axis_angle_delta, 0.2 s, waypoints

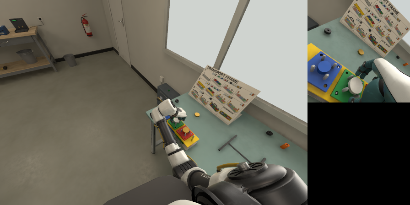R 446 -350 923, -1 0 -100, 17 -99 0, 51, tips 15 14 124, 24 80 125, 7 80 125, -10 41 61, -22 39 56. Base. Head -22 45. Camera 67 -34 1558, 65 -26 -71, -37 -93 0

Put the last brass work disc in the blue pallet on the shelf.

position: 0.3 -1.8 2.0; thumb: 0.0 0.0 0.0; index: 0.0 0.0 0.0; middle: 0.0 0.0 0.0; ring: 0.0 0.1 0.4; little: 0.0 0.1 0.3
base: 0.0 0.0 0.0
